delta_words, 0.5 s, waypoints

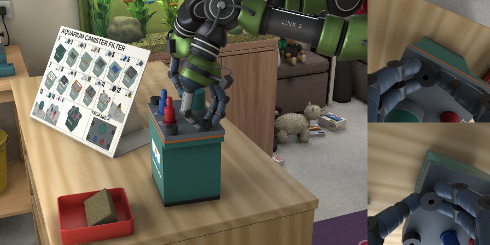R -2 465 1234, 4 99 -14, 63 -13 -77, 14, tips 0 -16 144, 12 14 146, -12 15 146. L 37 464 1061, 8 99 11, -80 13 -58, 14, tips 0 16 144, 12 -17 146, -12 -15 146. Base. Camera 672, -1 40 92, 100 2 0

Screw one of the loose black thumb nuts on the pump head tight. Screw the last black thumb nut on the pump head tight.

R right 3 up 1 away 1 tipaway 1 cw 39 close 13t500523489i500483493m500484494 L left 1 up 1 away 1 cw 38 close 14t500478490i500518492m500517493 B500500500
